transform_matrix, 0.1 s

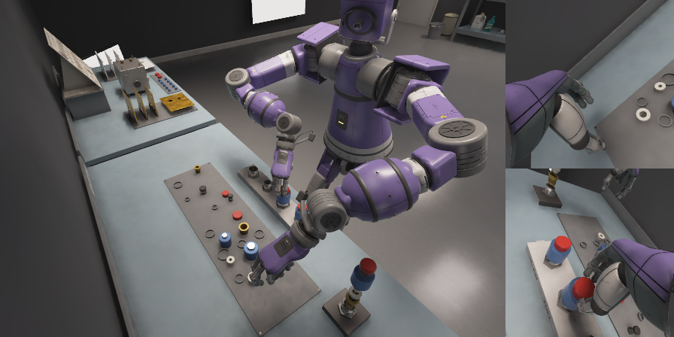R 352 52 110, -1 0 -100, 78 63 -1, 38, tips 15 20 124, 25 73 125, 5 72 126, -10 43 56. L 591 310 163, 0 0 -100, -99 17 0, 62, tips 15 -8 125, 23 -85 125, 6 -85 125, -10 -41 65. Base. Camera 814 573 789, -41 -64 -65, -83 55 -2
right matrix: -0.627 0.779 -0.009 0.352 0.779 0.627 0.001 0.052 0.007 -0.006 -1.000 0.110; gripper: 0.038; thumb: 0.015 0.020 0.124; index: 0.025 0.073 0.125; middle: 0.005 0.072 0.126; ring: -0.010 0.043 0.056
left matrix: -0.171 -0.985 0.002 0.591 -0.985 0.171 0.002 0.310 -0.002 -0.002 -1.000 0.163; gripper: 0.062; thumb: 0.015 -0.008 0.125; index: 0.023 -0.085 0.125; middle: 0.006 -0.085 0.125; ring: -0.010 -0.041 0.065
base: 0.000 0.000 0.000

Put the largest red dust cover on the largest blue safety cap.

right matrix: -0.640 0.769 -0.009 0.352 0.769 0.640 0.001 0.052 0.007 -0.006 -1.000 0.110; gripper: 0.047; thumb: 0.015 0.015 0.125; index: 0.024 0.078 0.125; middle: 0.005 0.078 0.126; ring: -0.010 0.041 0.061
